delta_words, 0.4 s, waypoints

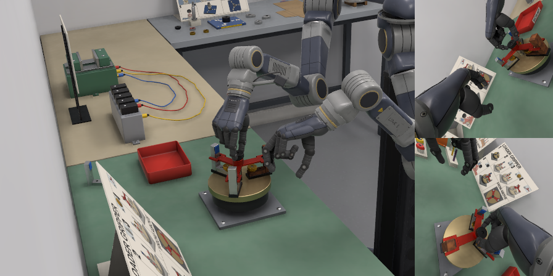R 24 667 1268, 0 100 0, -46 0 -89, 14, tips 15 27 124, 16 67 125, 6 45 63, -10 41 57, -22 41 52. L 126 630 1102, -27 94 -22, 95 22 -24, 46, tips 15 -16 124, 24 -77 125, 6 -77 125, -10 -40 66, -22 -39 60. Base. Camera 1673, -3 44 90, 100 8 0

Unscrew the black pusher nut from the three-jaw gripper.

R right 0 open 7t500495500i499505500m500499504r500499504l501499503 L right 0 open 1t500500500i500500500m500500500r500500500l500500500
